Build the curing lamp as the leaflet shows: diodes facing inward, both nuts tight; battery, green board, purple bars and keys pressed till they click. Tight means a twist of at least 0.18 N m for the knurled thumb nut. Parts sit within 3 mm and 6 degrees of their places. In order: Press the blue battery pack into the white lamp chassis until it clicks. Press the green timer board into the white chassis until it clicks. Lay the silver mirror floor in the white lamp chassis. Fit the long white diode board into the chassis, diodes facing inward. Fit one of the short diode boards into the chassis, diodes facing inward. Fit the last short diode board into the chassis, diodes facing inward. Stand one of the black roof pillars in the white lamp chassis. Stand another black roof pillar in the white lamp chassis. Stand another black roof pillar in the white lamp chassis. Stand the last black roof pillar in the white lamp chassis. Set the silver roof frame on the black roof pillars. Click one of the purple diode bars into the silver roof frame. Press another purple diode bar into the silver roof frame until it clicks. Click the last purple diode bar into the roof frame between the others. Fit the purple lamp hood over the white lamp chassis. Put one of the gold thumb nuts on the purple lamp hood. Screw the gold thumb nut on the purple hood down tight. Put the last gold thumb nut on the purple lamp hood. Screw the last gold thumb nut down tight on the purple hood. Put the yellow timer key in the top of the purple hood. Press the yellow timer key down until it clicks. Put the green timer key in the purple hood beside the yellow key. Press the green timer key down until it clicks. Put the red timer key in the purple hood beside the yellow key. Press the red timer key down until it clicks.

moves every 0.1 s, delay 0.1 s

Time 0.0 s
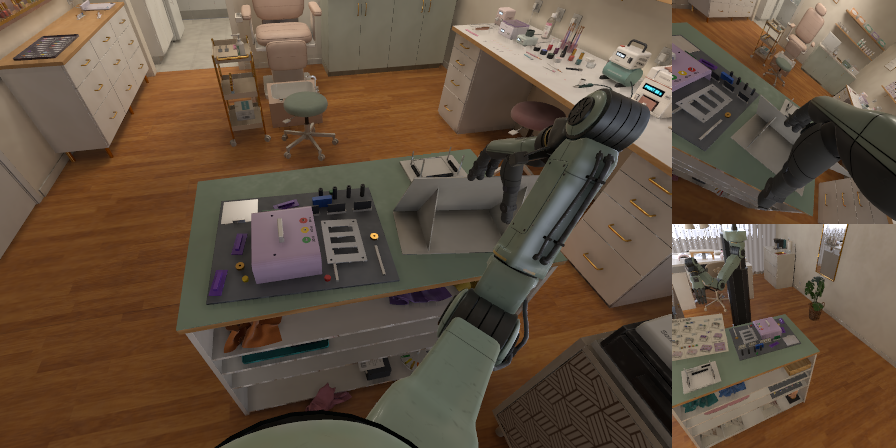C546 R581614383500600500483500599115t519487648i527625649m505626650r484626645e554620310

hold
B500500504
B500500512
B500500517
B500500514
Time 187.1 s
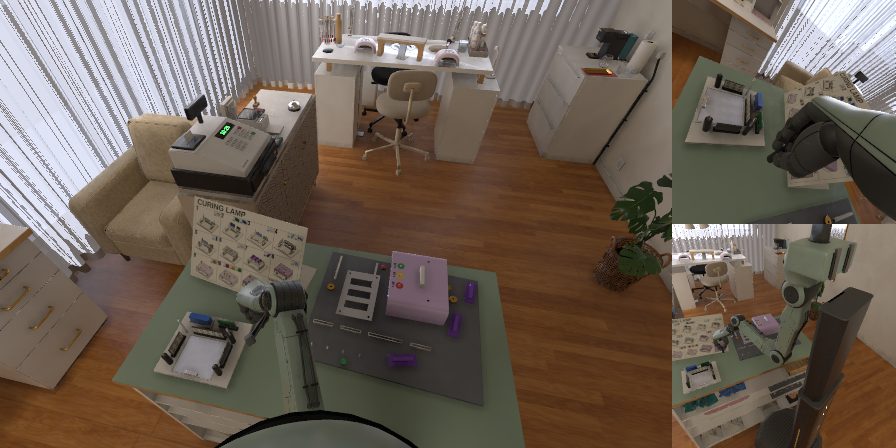C546 R439706360498600503425497566004t519543648i531564650m508568650r487552567e492668262

R439496508
R438497509
R438498509501500500500
R441500508
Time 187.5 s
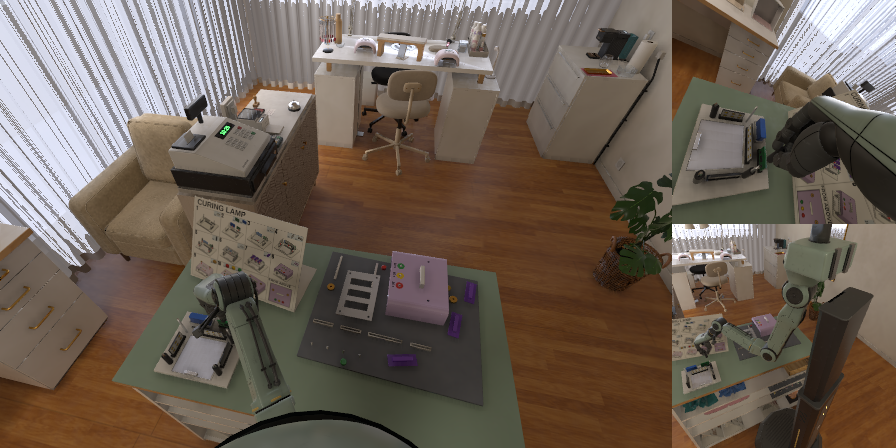C546 R412704364499600504425497567004t519543648i531564650m508568650r487552567e481664272

R443501508
R450501507
R457502506
R466504504500500500500
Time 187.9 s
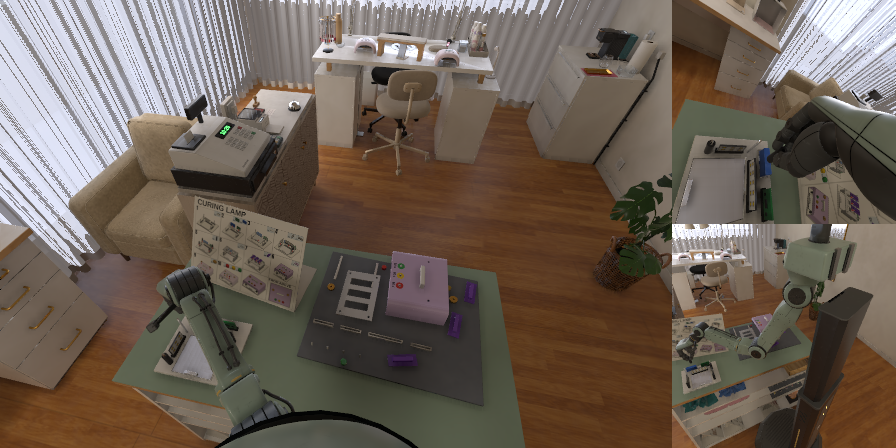C546 R389705366499600504425497566004t519543648i531564650m508568650r487552567e469658280

R474505504t504517494i497491496
R486508503
R496509501
R500506500
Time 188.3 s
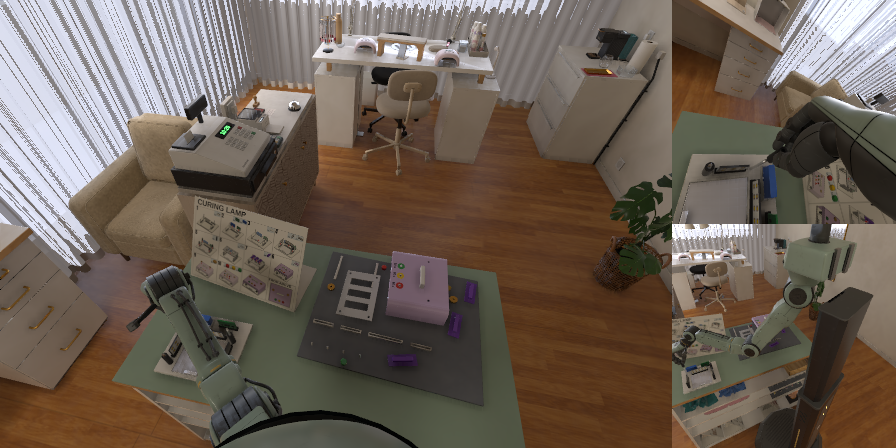C546 R382708367500600504425497567004t520543648i531564650m508568649r487552567e464655283

hold
hold
R501501501500500502500
R501502501499500503500
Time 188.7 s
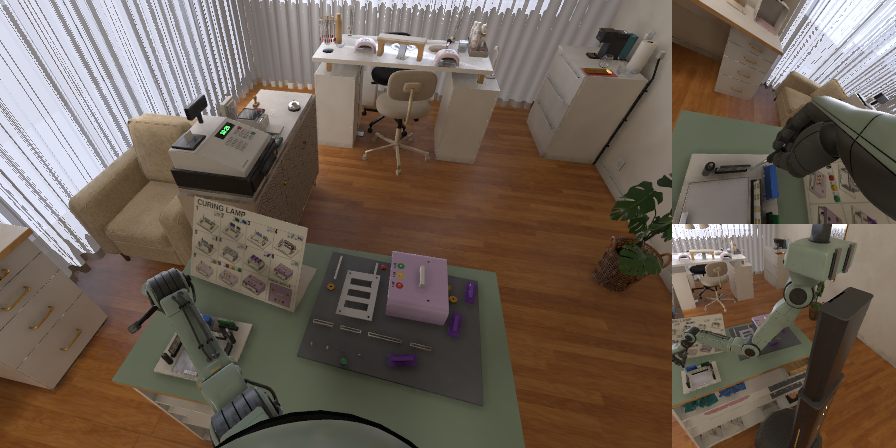C546 R382709368498600504425496566004t520543648i531564650m508568649r487552567e464655283

R501503500
R501503500499500500500
R500503500
R500503500
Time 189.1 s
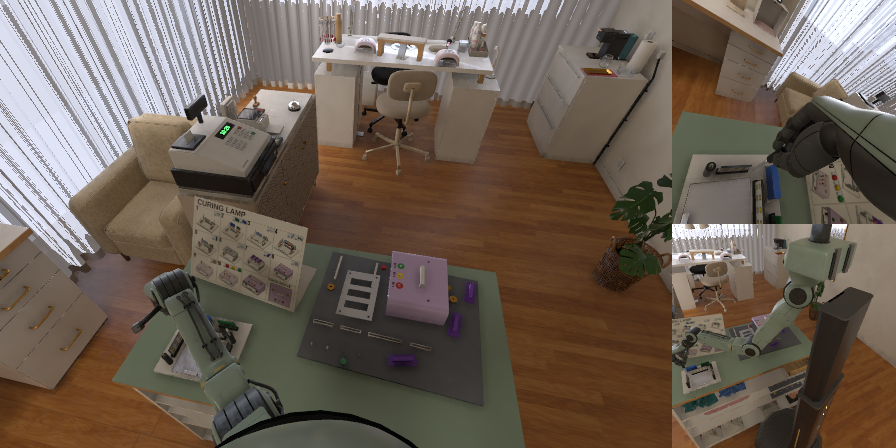C546 R382710368497600502425496567004t520543648i531564650m508568649r487552567e464655283

R500504500
R500503500
R500501500
hold
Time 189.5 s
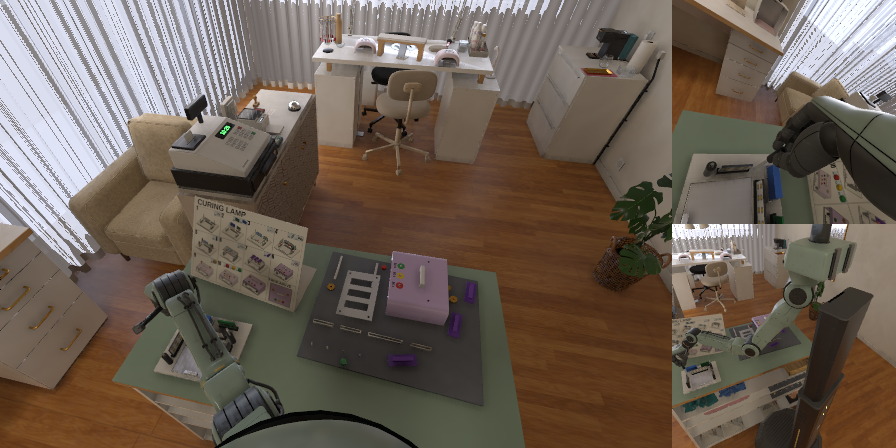C546 R382711367497600502425496567004t520543648i531564650m508568649r487552567e464655283

hold
R500503500
R500506500
R500511500
R500516500
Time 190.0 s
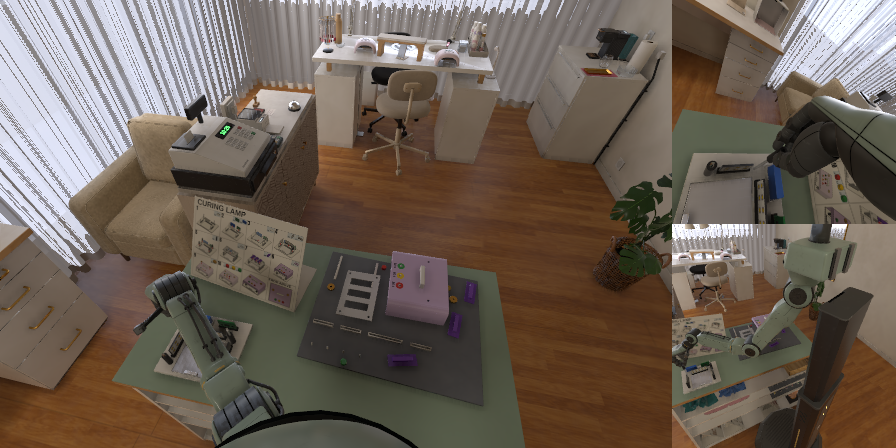C546 R382713368497600502425496567004t520543648i531564650m508568649r487552567e464655284

R501521500
R500523500
R500524500
R500522500501500501500
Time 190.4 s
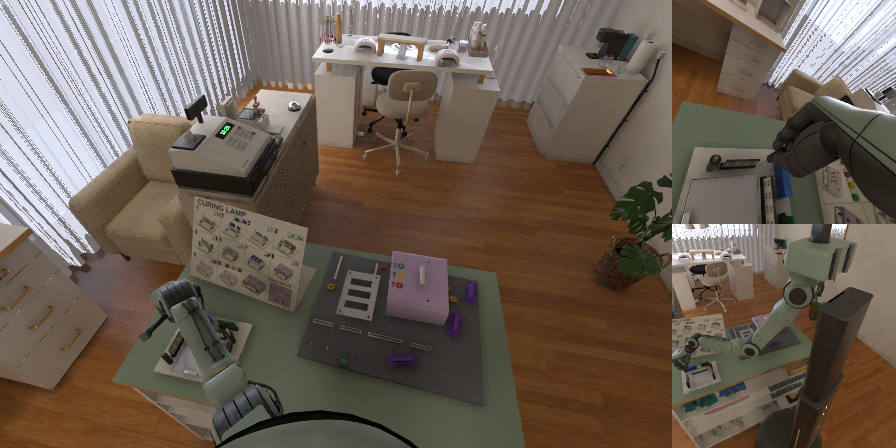C546 R382724367497600502425497566004t520543648i531564650m508568649r487552567e464654284

R500519500
R501515500
R500510500
R500507500
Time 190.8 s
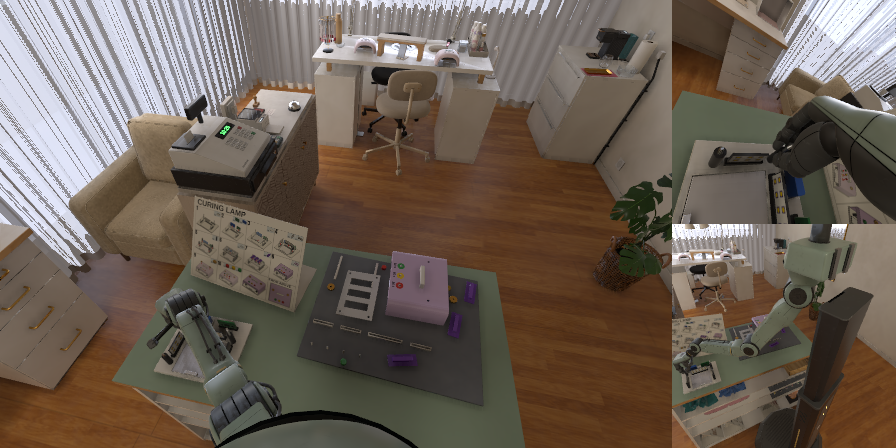C546 R382731367497600503425496566004t520543648i531564650m508568649r487552567e463654285

R500505500
R500503501
hold
R501500500
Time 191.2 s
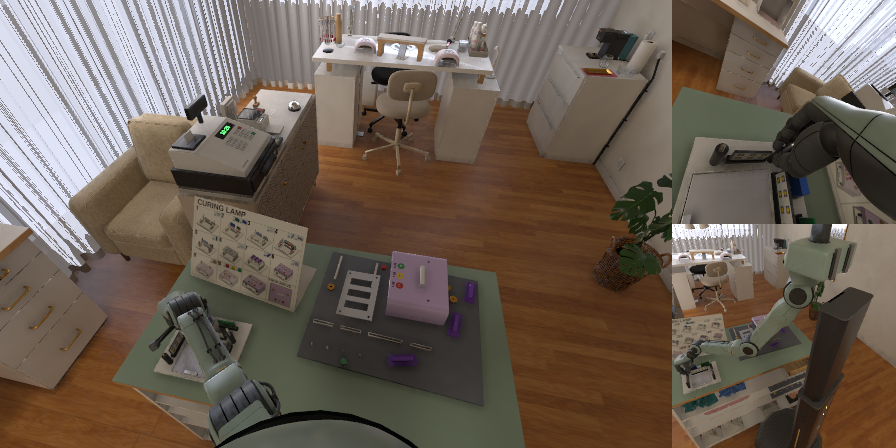C546 R382732368496600503425495566004t520543648i531564650m508567649r487552567e463654286

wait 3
Rt501509497i499495498m500496498
Rt500499500i500499500m500499500
Ri500501500m500501500
hold
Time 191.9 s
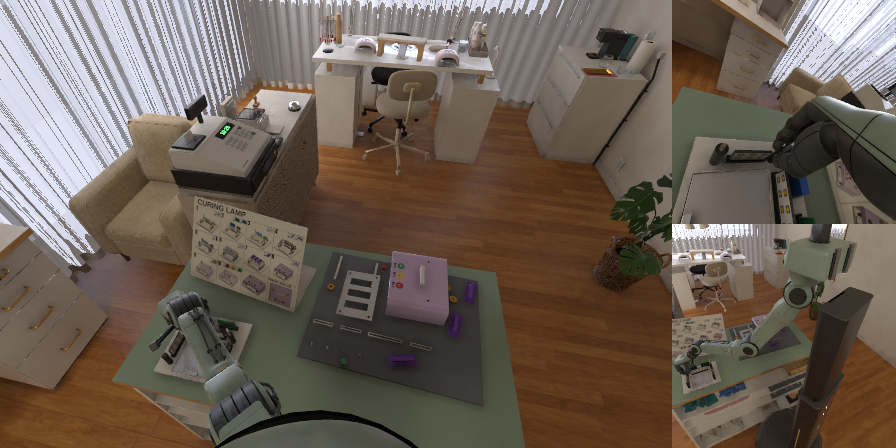C546 R382732367496600503425495566006t520541649i531565650m508568650r487552567e463654285

R500500500t501500500i499501500m500501500
Rt500499500i500501500m500501500
Rt500495500i500505500m500505500r500500501
Rt500493500i501514500m500509500r500498505
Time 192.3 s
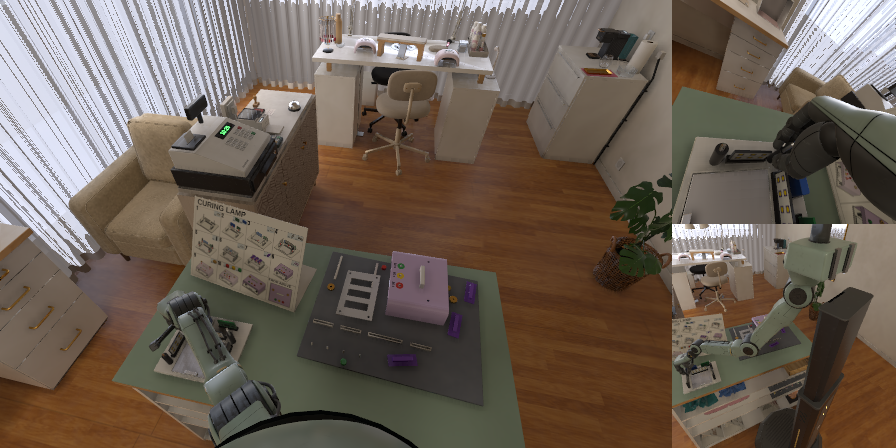C546 R382732367496600503425495566009t520540649i531567650m508570650r487552567e463654285

Ri500513499r500498506
Rt500498500i500506500m500503500r500499506
Rt500501500r500499507
Rr500499506
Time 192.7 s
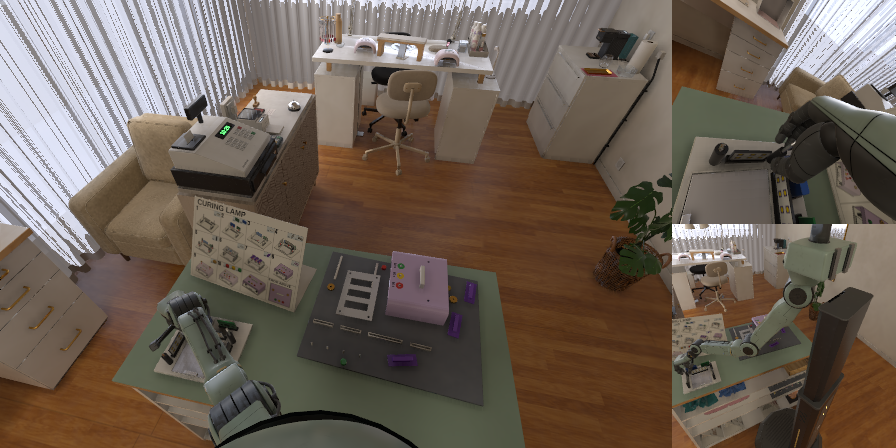C546 R382732367496600503425495566025t520534649i531578650m508578650r487550573e463654285

Ri500498500r500498505
hold
R500499500
hold
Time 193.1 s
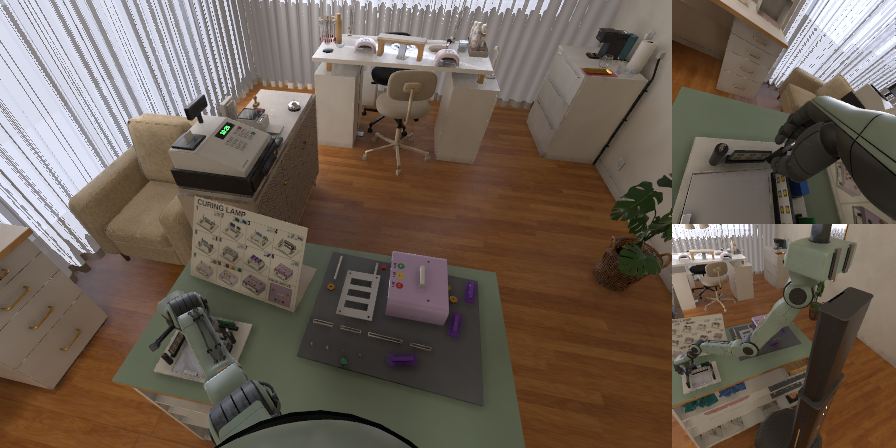C546 R382732367496600503425495566022t520535649i531576650m508577649r487548579e463654285

R500497500
R500493500
R500486500
R501479500
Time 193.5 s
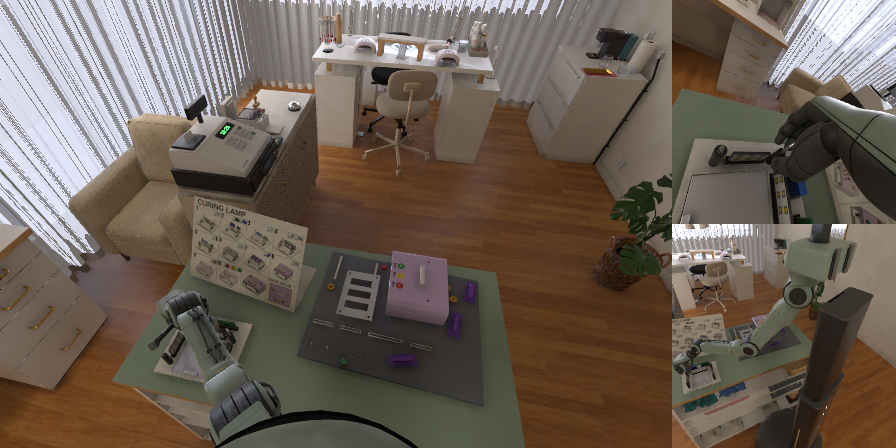C546 R382730367496600503425495566022t520535649i531576650m508577649r487548579e464654285

R500476500
R500476500
R500481500
R500488500
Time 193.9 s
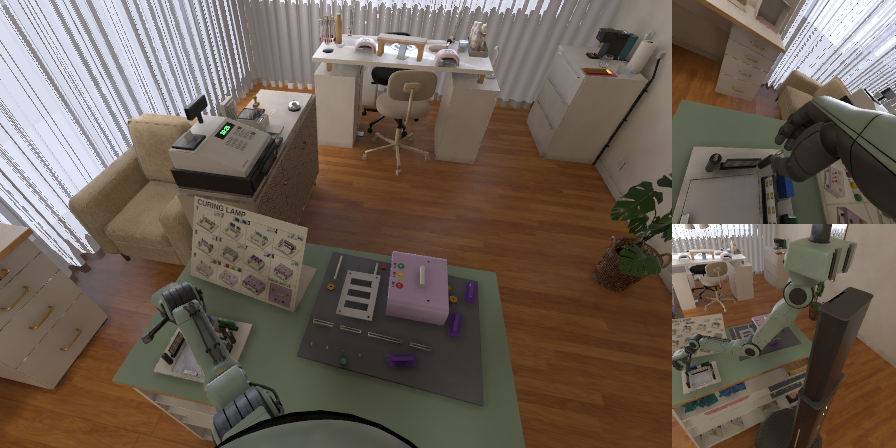C546 R382720368496600503425495566022t520536649i531576650m508577649r487548579e465655283

R500494500
R500497500
hold
hold
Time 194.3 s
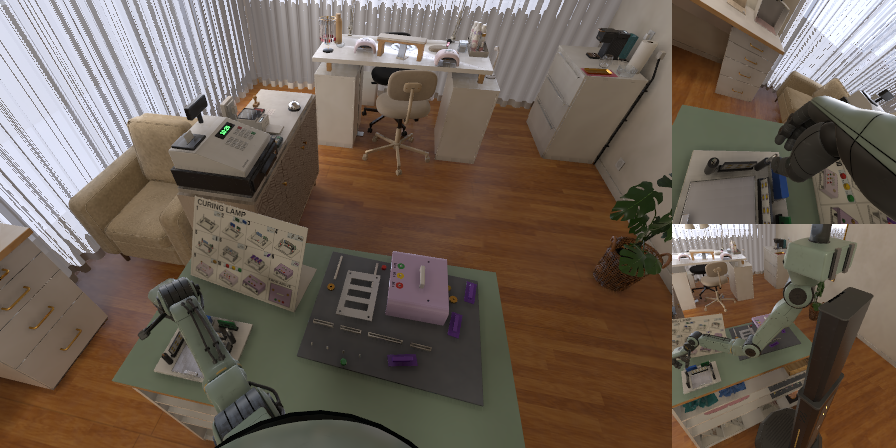C546 R382717367496600503425495566022t520536649i531576650m508577649r487548579e465656283

hold
Rt500499501i500503501m500499500
Rt499489502i498515503m499492495
Rt499472503i496531503m498478473
Rt500460500i493540499m499477453
Rt501463497i494534496m500486450
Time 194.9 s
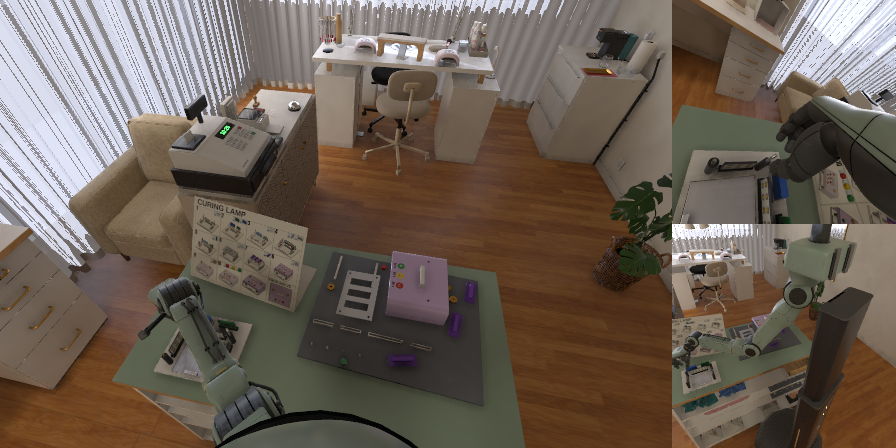C546 R382717367496600503425495566042t519518652i529598654m507560633r487548579e465656283

Rt500476495i494520495m501499471
Rt500489497i495508497m501501486
hold
hold
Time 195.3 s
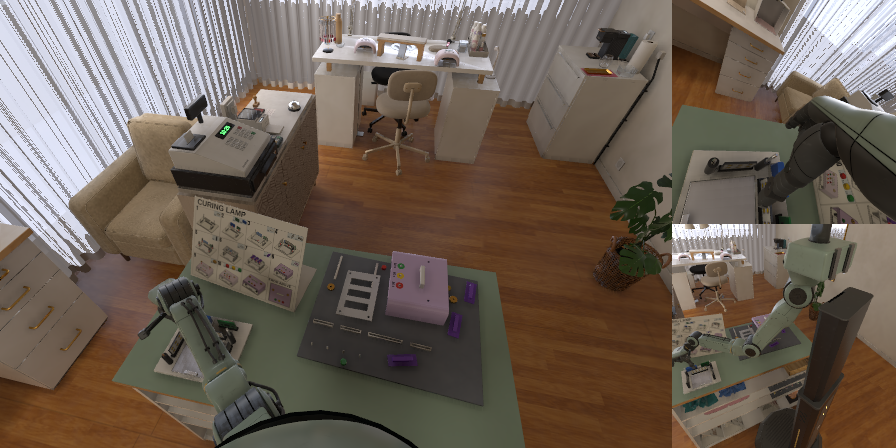C546 R382717367496600503425495566082t519487648i520624649m507553591r487548579e465656283

hold
hold
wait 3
R503496501t500507501i499497501
R508492502500502500500t500511501i499494501
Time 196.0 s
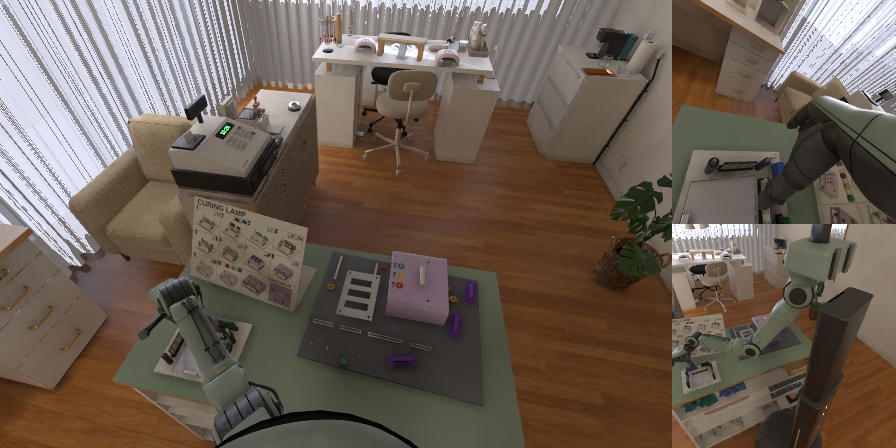C546 R382717367496600503425495566082t519487647i520624649m508553590r487548579e465656283

R516491503500504500500t500513501i500491501
R524491505500505500500t500512500i500490500
R532491507500507500500t500511500i500490500
R540493509499508500500t500510500i500490500
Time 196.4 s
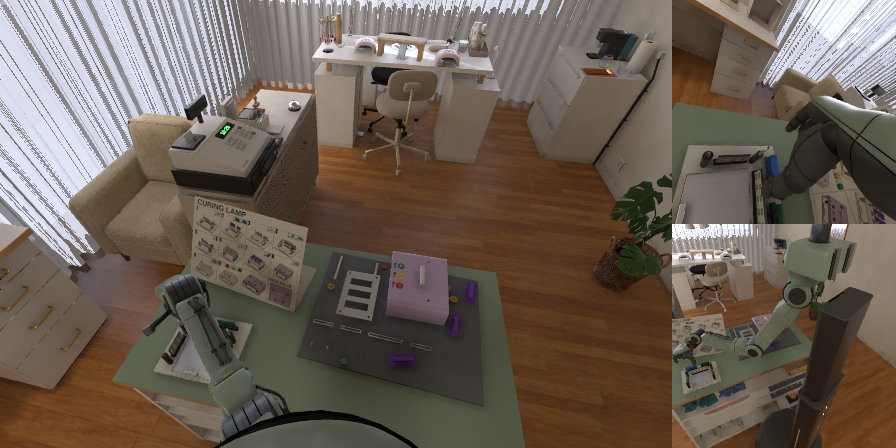C546 R391713369496600503430495571061t520503649i520612650m508553590r487548579e471659280

R547495510499510500500t500510495i500489498
R551497511499511500500t501511488i500489492
R553499511500511499500t501510483i501489486
R554500512500512499500t501505488i502491483
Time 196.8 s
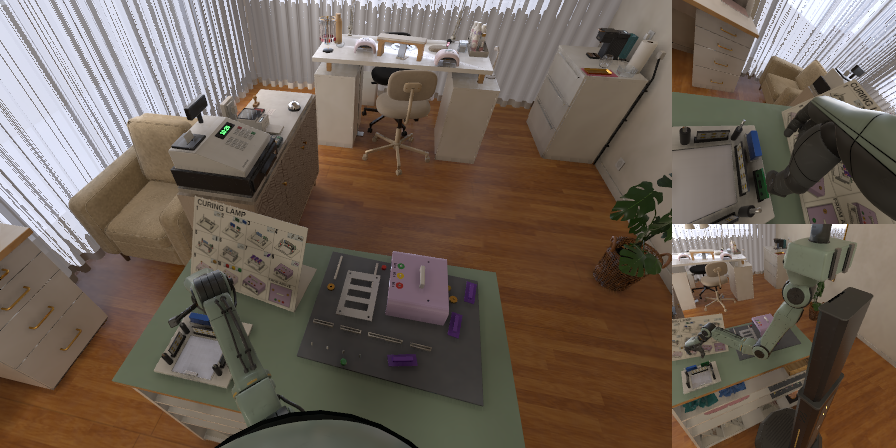C546 R412711374496600503442495581039t520517641i520597645m508553590r487548579e480663276

R554501512500512500500t501505491i502491488
R554502512500511500500t501507495i502491494
R554503511499511499500t501510497i501490499
R553503512499512499500t501510499i501495500
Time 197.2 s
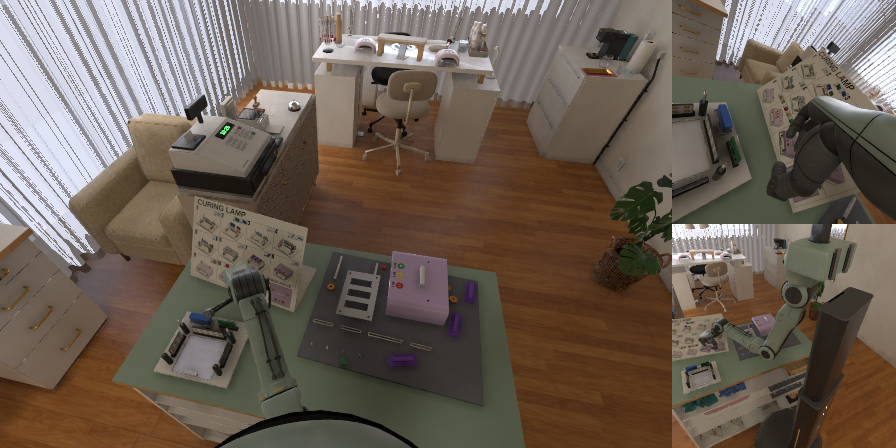C546 R436711379496600503457495590025t522525629i522585631m508553590r487548579e487665272

R553504512500512500500i500495500
R553505511500511500500t500502500i500496500
R553505511500511499500
R553506512500512499500t499500500
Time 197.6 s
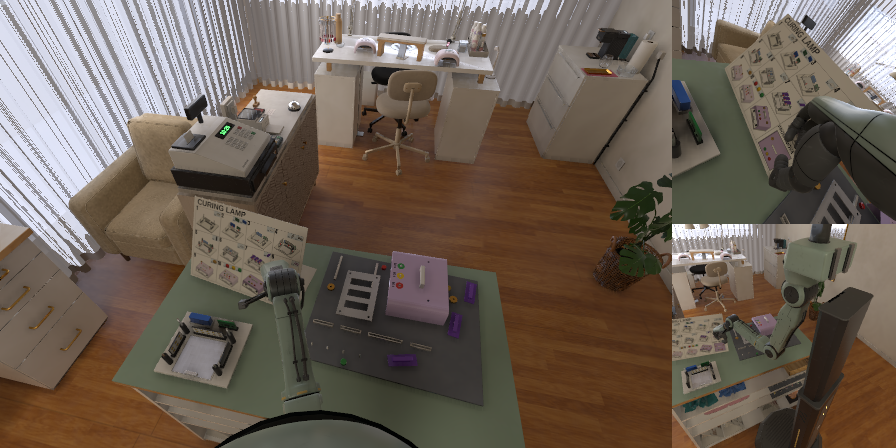C546 R459713384496600503473496596014t522533629i523579631m508553590r487548579e493666271

R553508511500512499500t500502500i500499500
R553508511500511500500t500501500
R553509512501511500500t501502499i501496499m500500498r500500499
R552511512501512499500t500501500i500499500m500500499r500500501
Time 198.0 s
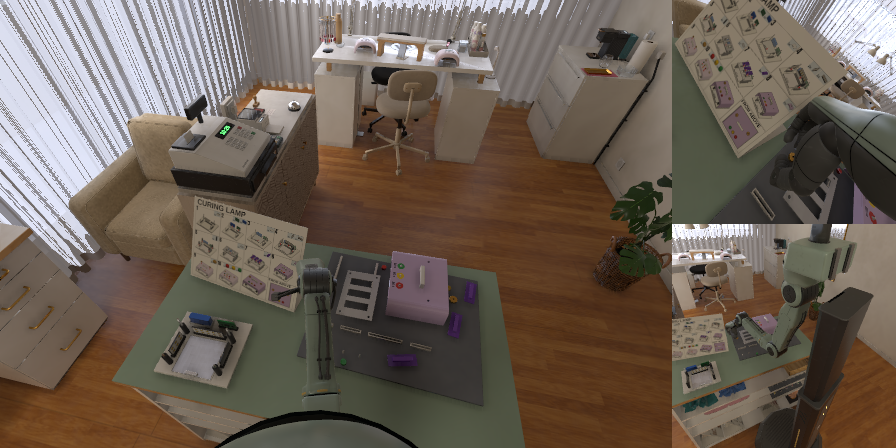C546 R483716389496600504490496599013t522534629i523578631m508553590r487548579e497666272

R551513511500512499500t500501499i500498499r500500501
R550514511500511500500t500501500i500501500m500500501r500500501
R547517510500510499500i500501500
R542520509500509499500
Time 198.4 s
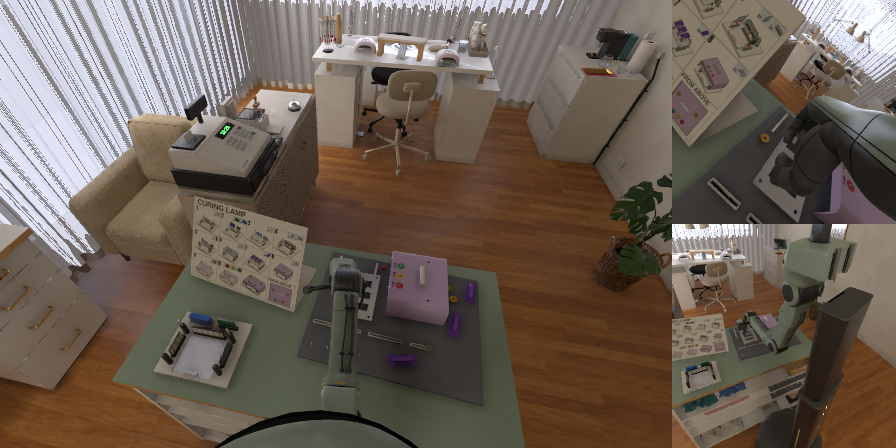C546 R505723394496600504508496600010t522535628i524576630m508553589r487548580e502664277

R531522507501507499500
R520525504501505499500
R510525502
R503523501
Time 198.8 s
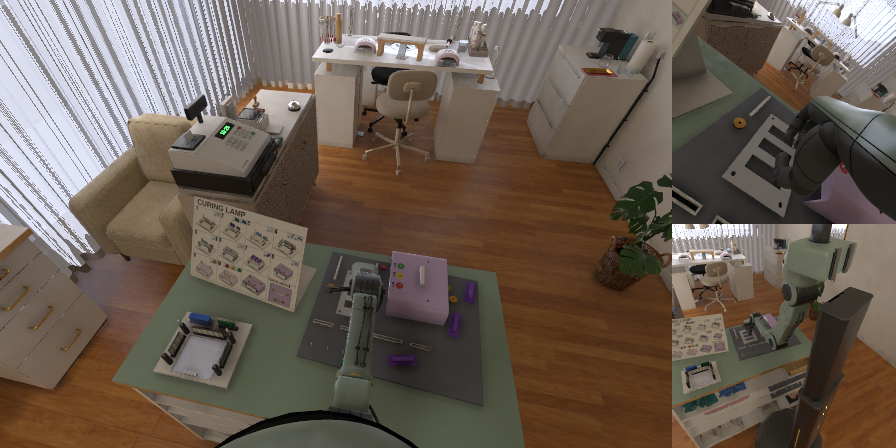C546 R518733397497600505517496598010t522536628i524577631m508553590r487548580e505662281

R499518500
R498512500
hold
R500501500
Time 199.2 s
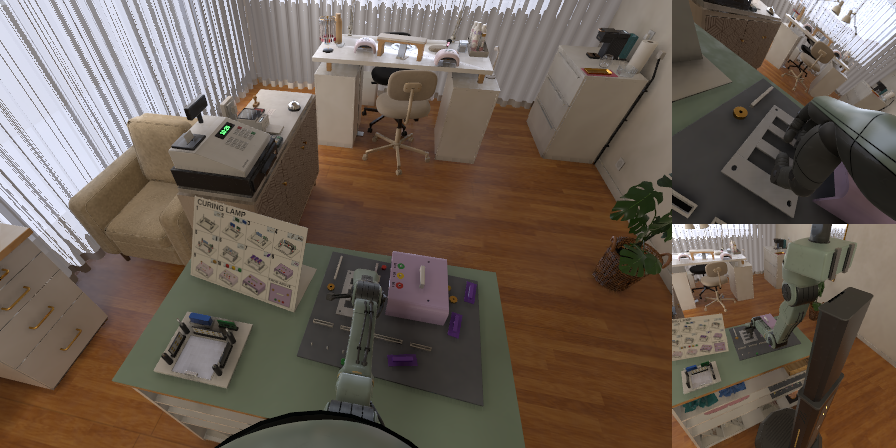C546 R518740397497600505517496598010t522536628i524577631m508553590r487548580e505662282

R500500500
hold
hold
R499506501
R499511501
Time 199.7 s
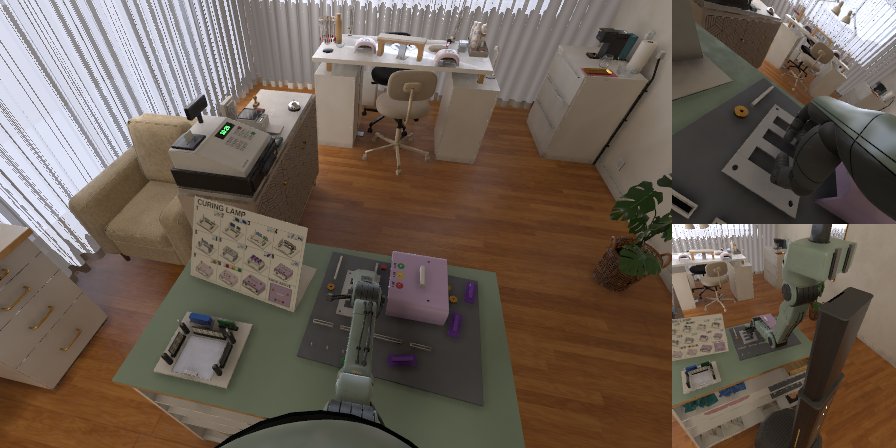C546 R518741397498600505517496598010t522536628i524577631m508553590r487548580e505662282

R499512500
R500511500
R500508500
R500505500
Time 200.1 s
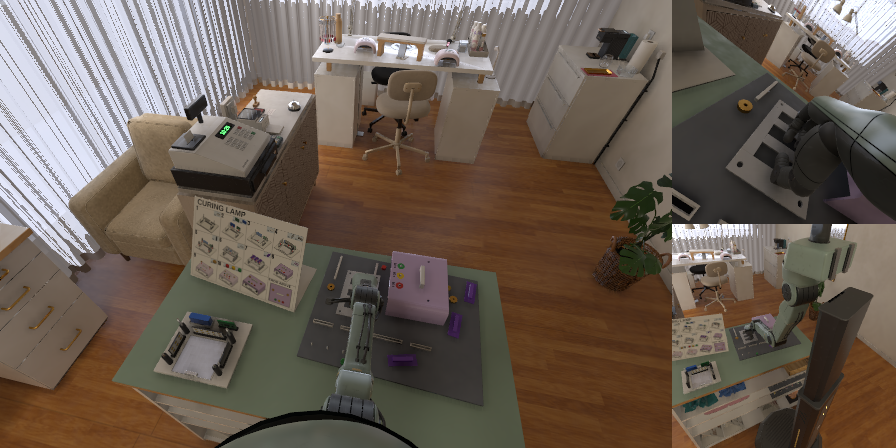C546 R518746397498600505517496598010t522536628i524577631m508553590r487548580e505661284

hold
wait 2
Rt500501500i500498500
Rt500504500i500495500
hold
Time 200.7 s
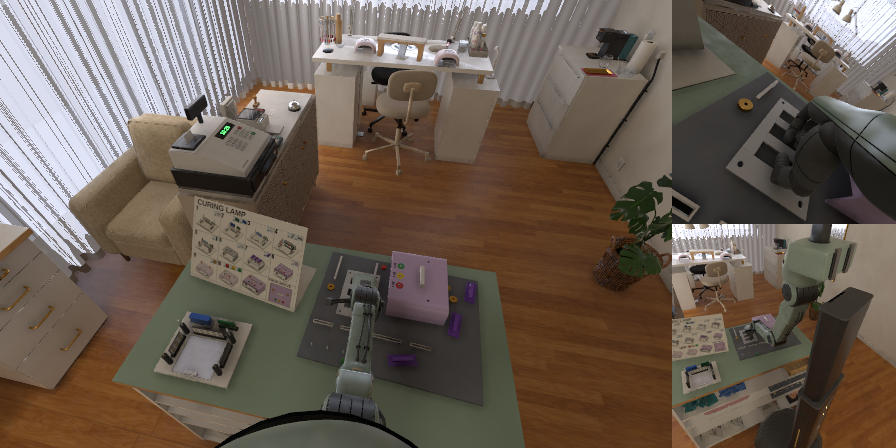C546 R518746398498600505517495598010t522536628i524577631m508553590r487548580e505661285

Ri501495500
Rt500498500i501495500
Rt500497500i501495500
Rt500500499i500498499m500500499r500500499
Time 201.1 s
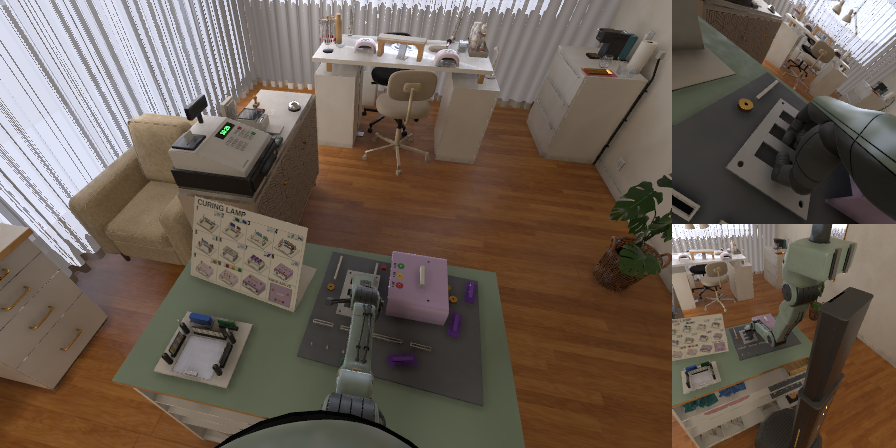C546 R518746398498600505517495598005t522538628i524572631m508553590r487548580e505661285

R500502499500500500500t500503499i500499498m500500497r500500497
Rm500500496r500500496
R500499499t500505499i500497499m500500496
R500497500t500504499m500500496r500500497
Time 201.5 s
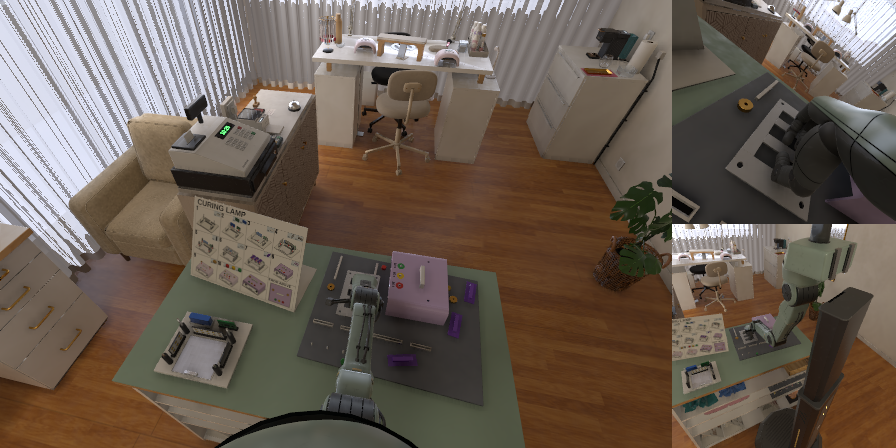C546 R518746398498600505517495598005t522538628i524571630m508553586r487548577e505661284

R500493500m500500497r500501497
R500490500t501505498i501495498m500500497r500501497
R500488500t501506498i501494497m500500497r500501497
R500488500t501507498m500500497r500501497
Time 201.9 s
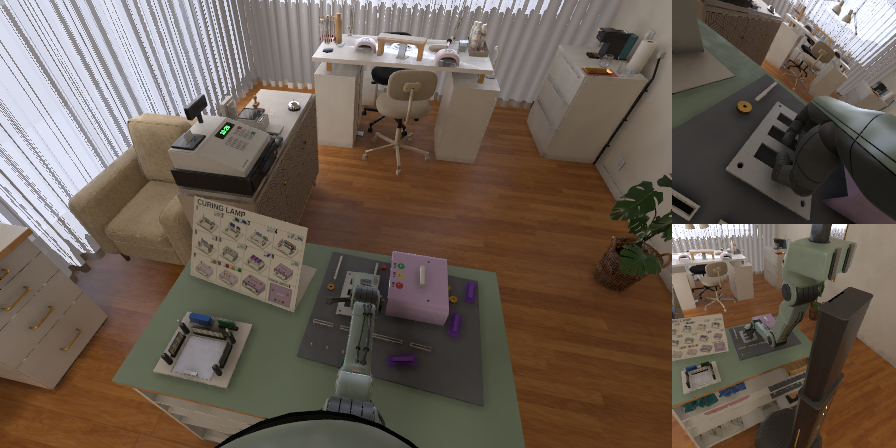C546 R518743397498600505517495598005t522538628i524571631m508553582r487549573e505662282

R500493500i501493497m500500497r500501497
Rt500504499i501496499m500501497r500501497
Rt499497502i500502502m500500510r500498509
Rt499500502i500500503
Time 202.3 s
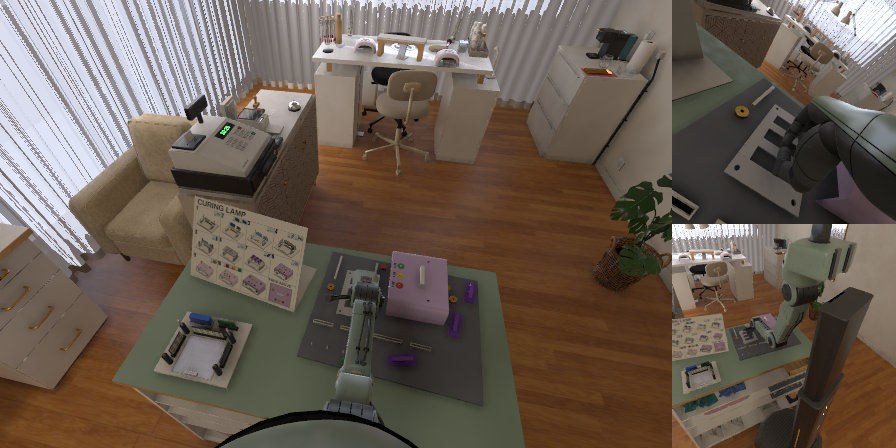C546 R518741397498600505517495598000t523545626i525564628m508553578r487550570e505662282

Rt499502502i500498502
Rt500504501
R500499500t500499500i499504500
R500495500t500494500i499509500
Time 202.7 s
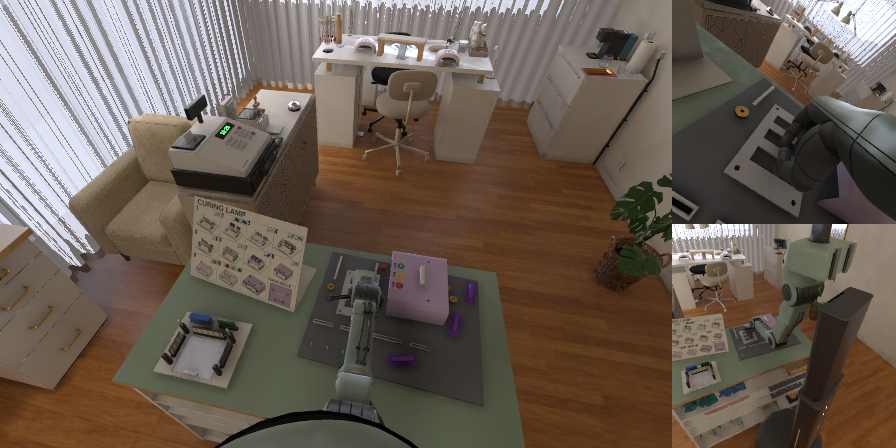C546 R518741397498600505517495598000t522546629i525563631m508553590r487548580e505662282

R501491501t500491500i498512500
R505492507499503499500t500489501i498512500
R510494513497505498500t500488501i498511500
R509496513497504498500t500488501i499511500
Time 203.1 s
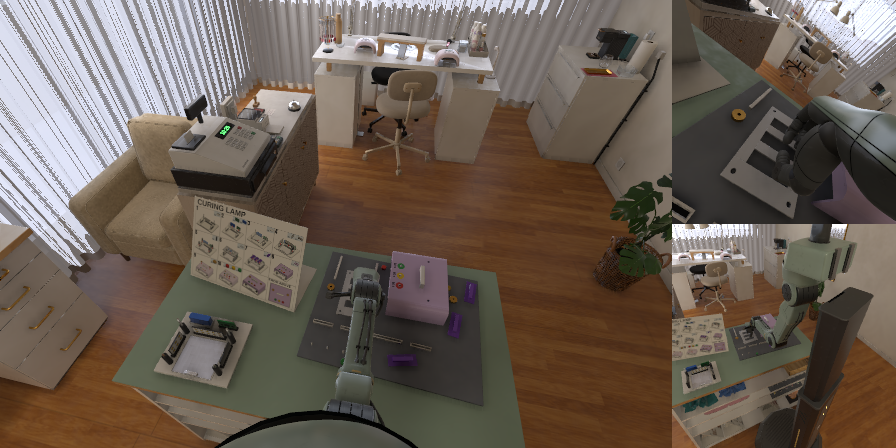C546 R519737400499600504520496598010t522536629i523577631m508553590r487548580e505660286

R506497509498503499500
R502499504t500496499
hold
R500500499
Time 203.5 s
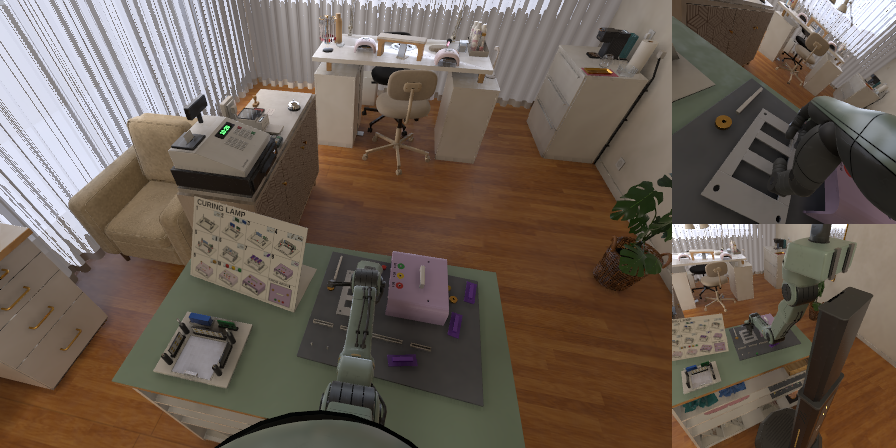C546 R521737403500600502523499597024t522527629i523586631m508553590r487548580e505659289

hold
hold
Rt500498504i499504506m500500504
Rt500488515i501516516m499506526
